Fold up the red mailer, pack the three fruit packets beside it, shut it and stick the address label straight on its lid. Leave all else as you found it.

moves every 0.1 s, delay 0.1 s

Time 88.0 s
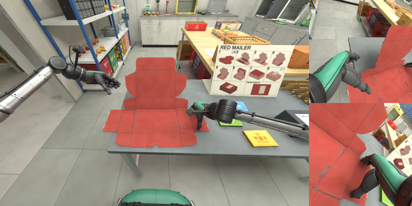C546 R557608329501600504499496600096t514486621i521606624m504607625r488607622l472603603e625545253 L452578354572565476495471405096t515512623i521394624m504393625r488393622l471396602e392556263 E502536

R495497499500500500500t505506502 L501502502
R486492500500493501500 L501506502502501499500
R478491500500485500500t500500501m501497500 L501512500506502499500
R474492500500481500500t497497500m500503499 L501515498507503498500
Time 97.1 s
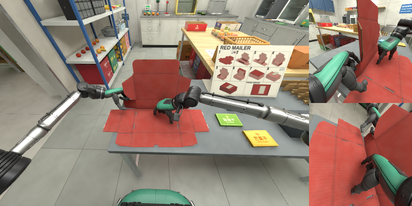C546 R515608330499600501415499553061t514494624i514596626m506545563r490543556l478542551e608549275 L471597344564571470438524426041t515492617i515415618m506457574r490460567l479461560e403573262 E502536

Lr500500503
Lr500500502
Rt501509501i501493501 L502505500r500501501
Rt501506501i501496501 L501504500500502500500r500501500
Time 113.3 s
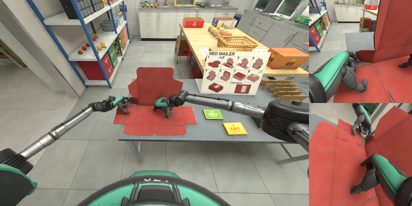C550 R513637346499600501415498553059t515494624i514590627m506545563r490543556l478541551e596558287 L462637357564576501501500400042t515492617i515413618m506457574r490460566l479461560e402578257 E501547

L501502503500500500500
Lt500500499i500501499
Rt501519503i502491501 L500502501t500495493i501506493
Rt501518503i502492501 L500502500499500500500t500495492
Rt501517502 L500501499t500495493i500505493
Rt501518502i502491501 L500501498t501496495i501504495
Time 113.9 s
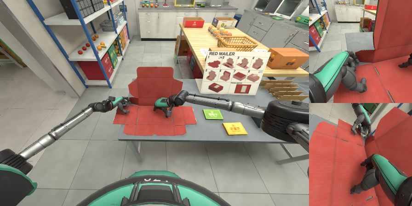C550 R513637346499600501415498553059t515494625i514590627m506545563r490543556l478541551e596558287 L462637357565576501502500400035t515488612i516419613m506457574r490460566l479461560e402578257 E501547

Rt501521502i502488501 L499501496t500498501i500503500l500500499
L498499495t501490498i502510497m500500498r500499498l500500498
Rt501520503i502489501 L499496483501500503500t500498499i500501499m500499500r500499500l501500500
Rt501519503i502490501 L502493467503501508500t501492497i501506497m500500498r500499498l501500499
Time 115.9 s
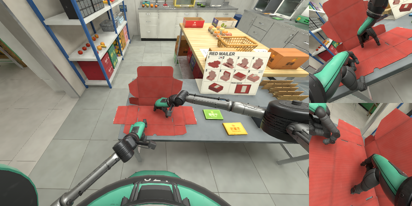C550 R513637346499600501415499553058t514494624i514590627m506545563r490543556l478541551e596558287 L493635311526594520500521402027t516482607i516424608m506456574r490460566l478461560e418594219 E501547

hold
Rt501516502i502493500 L503507504
L506517507
L506517508
Ri501494500 L503509505
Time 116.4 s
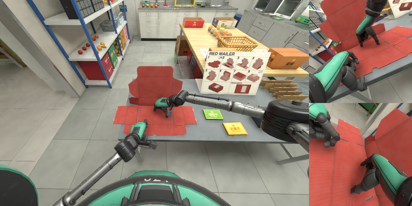C550 R513637346499600501415499553058t515494624i514590628m506545563r490543556l478541551e596558287 L494637312526594520500521402027t516482607i516424608m506456574r490460566l478461560e420595219 E501547

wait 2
Lt500501500
Rt501515502
L500502503
L500504503
L500504504
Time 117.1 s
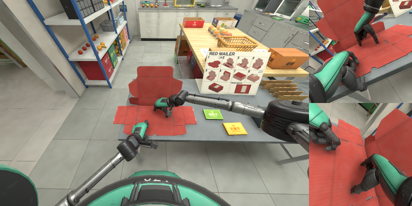C550 R513637346499600501415499553058t515494624i514590627m506545563r490543556l478541551e596558287 L495640313526594520500521402028t516483606i516424608m506456574r490460566l478461560e421595220 E501547

L500501502t500501500
hold
Lt500501500
hold
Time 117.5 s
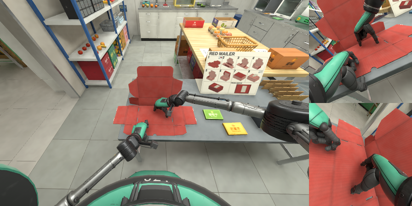C550 R513637346499600501415499553058t514494624i514590627m506545563r490543556l478541551e596558287 L495640313526594520500521402028t516483607i516424608m506456574r490460566l478461560e421595220 E501547

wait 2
L500502503t501500500
L499503504t500499500
L499500504
L500495504t499500500
L500491505
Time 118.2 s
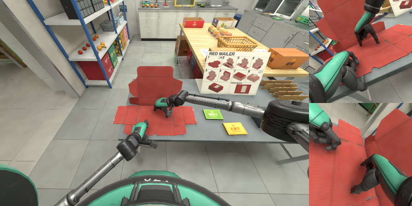C550 R513637346499600501415499553058t514494624i514590627m506545563r490543556l478541551e596558287 L494640313526594520500521402027t516482607i516424608m506456574r490460566l478461560e421595220 E501547

L500490505
L500488507
L501487509
L501487510
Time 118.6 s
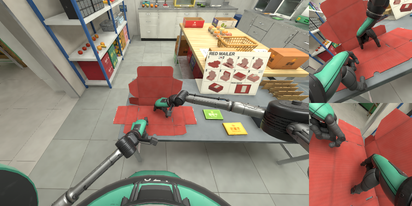C550 R513637346499600501415499552058t514494624i514590627m506545563r490543556l478541551e596558287 L494635315526594520500521402028t516483607i516424608m506456574r490460566l478461560e420595221 E501547

L500486512
L500487514
L501489516
L501491517
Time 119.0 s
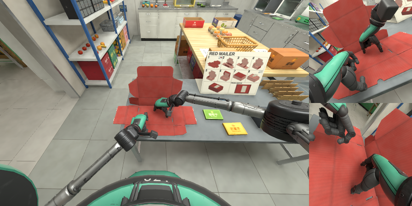C550 R513637346499600501415499552058t514494624i514590627m506545563r490543556l478541551e596558287 L495628319526594520500521402028t516483607i516424608m506456574r490460566l478461560e421596225 E501547

L500493517
L500496512
hold
hold
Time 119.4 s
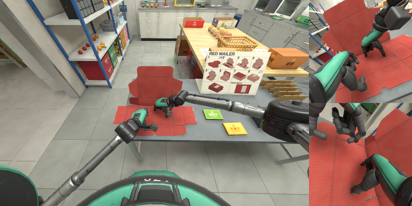C550 R513637346499600501415499552058t514494624i514590627m506545563r490543556l478541551e596558287 L495626324526594520500521402028t516483607i516424608m506456574r490460566l478461560e422597230 E501547

hold
L500509492
L500517482e494497483
L500521478
L500521480
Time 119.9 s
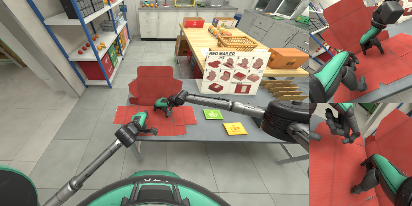C550 R513637346499600501415499552058t515494624i514590627m506545563r490543556l478541551e596558287 L495629320526594520500521402028t516483607i516424608m506456574r490460566l478461560e421596227 E501547

L500522485
L500521492
L501515498
L501509502
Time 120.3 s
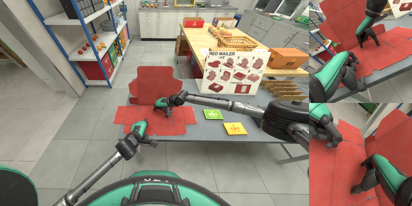C550 R513637346499600501415499553058t514494624i514590627m506545563r490543556l478541551e596558287 L494636313526594520500521402028t516483607i516424608m506456574r490460566l478461560e420595220 E501547

L500506503
L500504503
L500503503
L500502502
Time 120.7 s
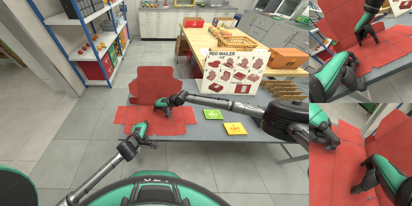C550 R513637346499600501415499552058t514494624i514590627m506545563r490543556l478541551e596558287 L495640313526594520500521402028t516483607i516424608m506456574r490460566l478461560e421595219 E501547

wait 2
L500502503
L500502505
L500502507
L500501509
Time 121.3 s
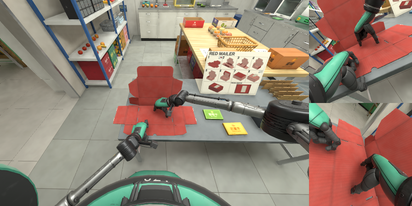C550 R513637346499600501415499553058t514494624i514590627m506545563r490543556l478541551e596558287 L495640313526594520500521402028t516483606i516424608m506456574r490460566l478461560e421595220 E501547

L500501509
L500502509
L500501502
L500502501
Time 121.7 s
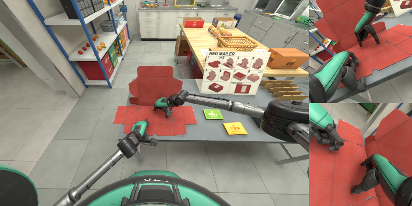C550 R513637346499600501415499553058t514494624i513590627m506545563r490543556l478541551e596558287 L494640315526594520500521402030t516485607i516424608m506456574r490460566l478461560e421596222 E501547

Lt500498500
Lt500499500
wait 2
L500502504
L500501505
Rt501514502i502495500 L500498506
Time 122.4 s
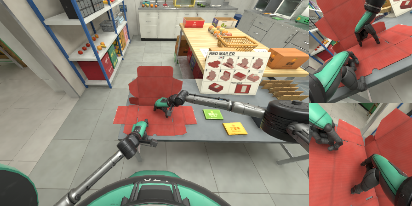C550 R513637346499600501415499553058t514494624i514590627m506545563r490543556l478541551e596558287 L494640315526594520500521402028t516483607i516424608m506456574r490460566l478461560e421595221 E501547

L500494506t499499499
L500490507
L500488508t499498498
L500487510t499497498
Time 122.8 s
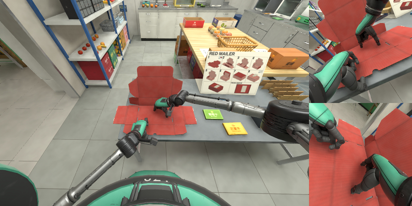C550 R513637346499600501415499553058t514494624i514590627m506545563r490543556l478541551e596558287 L494637315526594520500521402029t516484607i516424608m506456574r490460566l478461560e421595222 E501547

L500485511
L501486511t501500500
L501486512
L500487514
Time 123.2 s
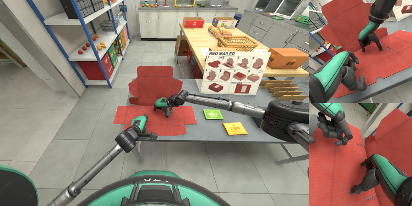C550 R513637346499600501415499553058t515494624i514590627m506545563r490543556l478541551e596558287 L494632318526594520500521402026t516481606i516424608m506456574r490460566l478461560e421596224 E501547

L500490515t500501500
L500491517
L500493517
L501496512
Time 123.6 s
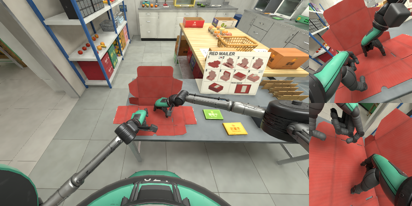C550 R513637346499600501415499553058t515494624i514590627m506545563r490543556l478541551e596558287 L494626324526594520500521402027t516482606i516424608m506456574r490460566l478461560e422596230 E501547

hold
L500501502
hold
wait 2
L501511492498500501500
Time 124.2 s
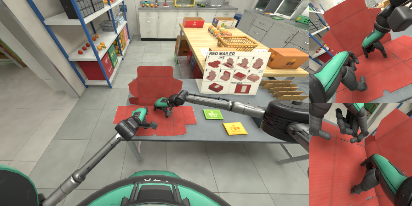C550 R513637346499600501415499553058t515494624i514590627m506545563r490543556l478541551e596558287 L494625326526594520500521402027t516482606i516424608m506456574r490460566l478461560e422597232 E501547

L501520481496499503500e498499488
L501522476495499504500
L500521478495499503500
L500523484496500502500
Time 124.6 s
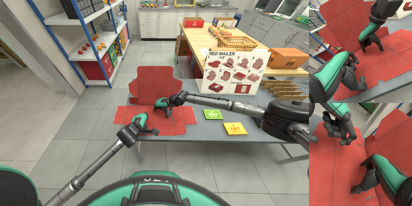C550 R513637346499600501415499553058t515494624i514590627m506545563r490543556l478541551e596558287 L494630320524596517500518402027t516482606i516424608m506456574r490460566l478461560e422596227 E501547

L500522491
L500516497
L500509502
L500506503
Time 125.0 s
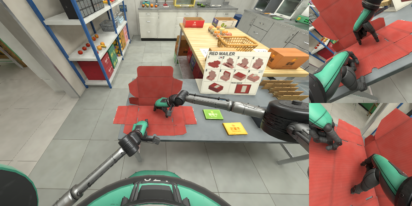C550 R513637346499600501415499553058t515494624i514590627m506545563r490543556l478541551e596558287 L494639313521597514500514401027t516482606i516424608m506456574r490460566l478461560e422596223 E501547

L500505503
hold
hold
L501502504
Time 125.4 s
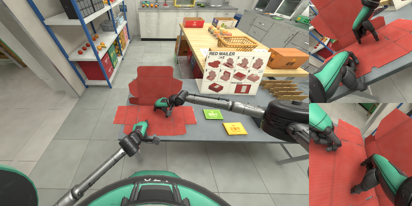C550 R513637346499600501415499553058t515494624i514590627m506545563r490543556l478541551e596558287 L494641313521597513500514401027t516482606i516424608m506456574r490460566l478461560e422596223 E501547

L501502506
L501502508
L500502509
L500502509
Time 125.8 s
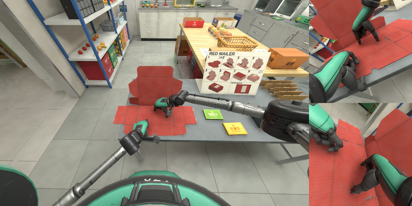C550 R513637346499600501415499553058t515494624i514590627m506545563r490543556l478541551e596558287 L495641314521597513500514401028t516483606i516424608m506456574r490460566l478461560e423597224 E501547

L500502501
hold
Lt499499500
hold
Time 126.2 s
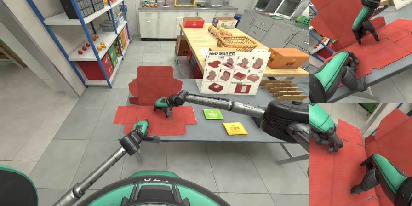C550 R513637346499600501415499553058t514494624i514590627m506545563r490543556l478541551e596558287 L495641314521597513500514401028t516483606i516424608m506456574r490460566l478461560e423597224 E501547

hold
hold
L500503503497500504500
L500503503494499507500
L500502504495499506500
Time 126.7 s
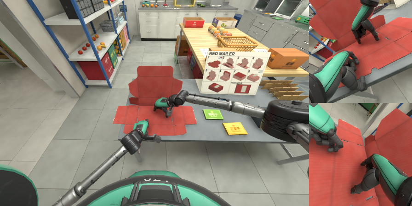C550 R513637346499600501415499553058t515495624i514590627m506545563r490543556l478541551e596558287 L495641314518598511500511401027t516482607i516424608m506456574r490460566l478461560e424597225 E501547

L500502505
hold
L499501505
hold
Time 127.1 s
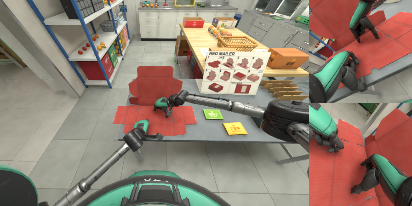C550 R513637346499600501415499553058t514495624i514591627m506545563r490543556l478541551e596558287 L494641315514599508500508400028t516483607i516424608m506456574r490460566l478461560e426598227 E501547

L500502506t499499499
hold
hold
L500499505
L500497506t499498499
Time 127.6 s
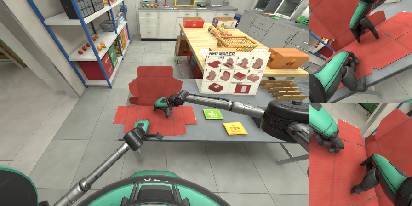C550 R513637346499600501415499553058t514495624i514591627m506545563r490543556l478541551e596558287 L494641315514599508500508400029t516484607i516424608m506456574r490460566l478461560e426598228 E501547

L500494506
L500491506
L500490507t500497498
L500488508
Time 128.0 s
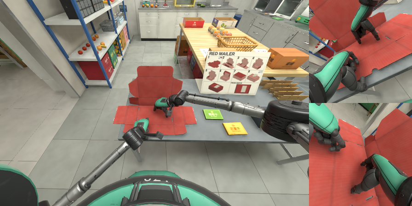C550 R513637346499600501415499553058t514495625i514591627m506545563r490543556l478541551e596558287 L494639315514599508500508400029t516484607i516424608m506456574r490460566l478461560e426598228 E501547

L500486510t500496498
L500486511501500500500
L500487510501500500500t500501500
L500487512502500500500t500502501
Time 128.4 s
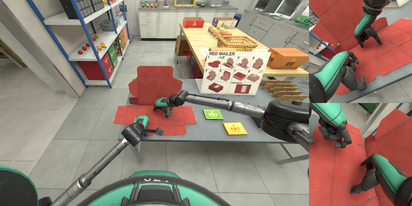C550 R513637346499600501415499553058t515495625i514590627m506545563r490543556l478541551e596558287 L494633318514599509500509400026t516481606i516424608m506456574r490460566l478461560e426598230 E501547

L501488514503500500500
L501489514504500500500
L500491515504500499500
L500492515504500499500
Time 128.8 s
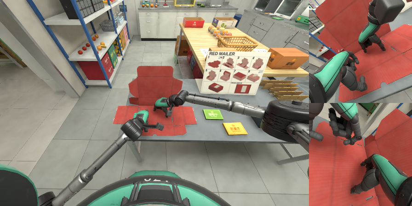C550 R513637346499600501415499553058t515495625i514591627m506545563r490543556l478541551e596558287 L494627323514598514500514401028t516483607i516424608m506456574r490460566l478461560e427598233 E501547

L500496510503500500500
hold
hold
L505510492497501498500
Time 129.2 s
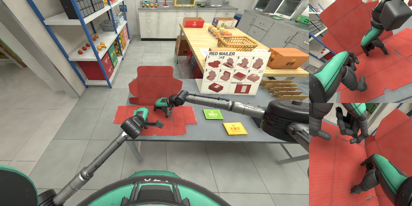C550 R513637346499600501415499553058t515495625i514591627m506545563r490543556l478541551e596558287 L494625326514597518500518402028t516483607i516424608m506456574r490460566l478461560e427598234 E501547

L510519483495501496500e497499489
L511523478495501496500
L509522479496500496500
L506524485497500497500
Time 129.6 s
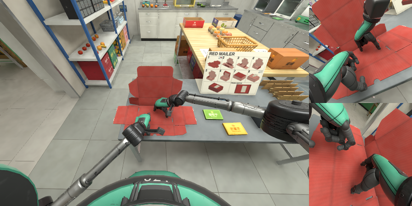C550 R513637346499600501415499553058t515495625i514590627m506545563r490543556l478541551e596558287 L498633318519597512500512401028t516483607i516424608m506456574r490460566l478461560e427598230 E501547

L503524492
L501518499
L500510503
L500504506
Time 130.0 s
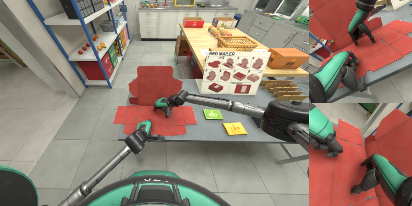C550 R513637346499600501415499553058t515495625i514591627m506545563r490543556l478541551e596558287 L499641314521597510500511401028t516483607i516424608m506456574r490460566l478461560e427598226 E501547

L500502507
L500502508
L500502509
L500502509
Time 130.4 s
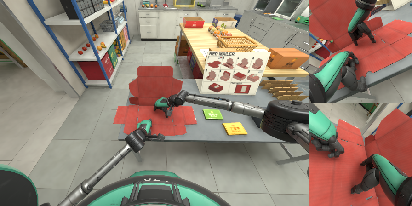C550 R513637346499600501415499553058t514495625i514591627m506545563r490543556l478541551e596558287 L499641315521597510500510401029t516484607i516424608m506456574r490460566l478461560e428598227 E501547

Lt500497499
L499503509
Lt500495498
L500503509
Lt500494498
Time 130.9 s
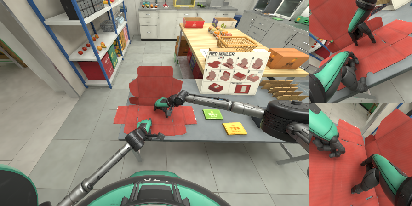C550 R513637346500600501415499553058t514495625i513591627m506545563r490543556l478541551e596558287 L499641316521597510500510400031t516486607i516424608m506456574r490460566l478461560e428598228 E501547

Lt500494498
Lt500493498
Lt500493497
hold
